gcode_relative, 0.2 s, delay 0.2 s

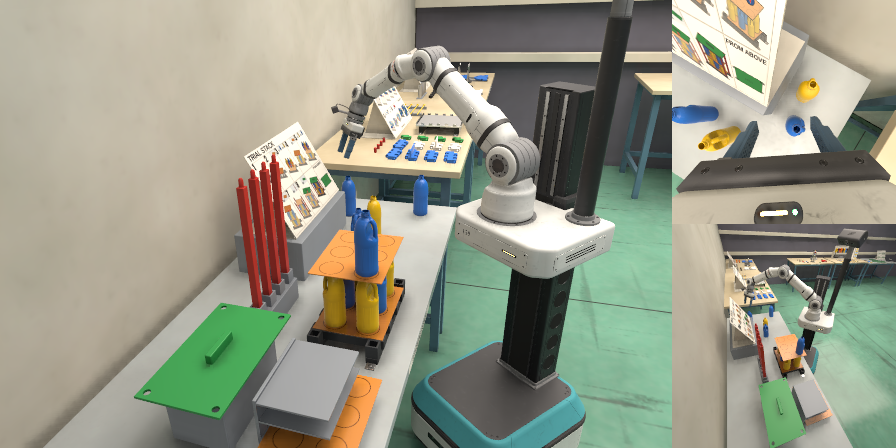R 177 -693 277, 36 -9 -93, -27 -96 -1, 74. Base. Camera 1151 886 868, -45 -78 -43, -85 52 -5

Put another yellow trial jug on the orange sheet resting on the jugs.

G91 G1 X18.1 Y-30.1 Z-22.2 A0.1 B0.2 C-3.5 S74.4
